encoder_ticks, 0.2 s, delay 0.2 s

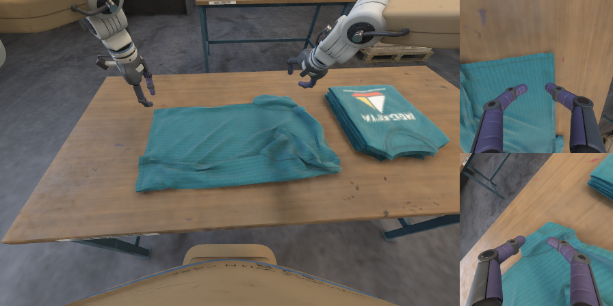R joints 115 19 -125 72 -44 -6 -79, 664 -232 151, 67 2 -74, -51 -72 -48, 36, tips 0 -27 146, 0 26 147. L joints 114 9 -126 47 -70 30 -49, 583 258 131, 21 1 -98, 98 2 21, 30, tips 0 24 146, 0 -23 146. Torso joints 421. Base. Head 0 54. Camera 105 0 480, 58 0 -81, 0 -100 0
3362,2263,624,2869,1542,1985,1147,36,0,-27,146,0,26,147,3347,2154,613,2583,1255,2385,1494,30,0,24,146,0,-23,146,421,0,0,2048,2046,2662

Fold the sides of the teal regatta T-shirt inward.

3364,2265,624,2873,1541,1983,1148,37,0,-28,147,0,26,147,3349,2156,616,2588,1254,2381,1496,30,0,24,146,0,-23,146,421,50,3,2042,2046,2661
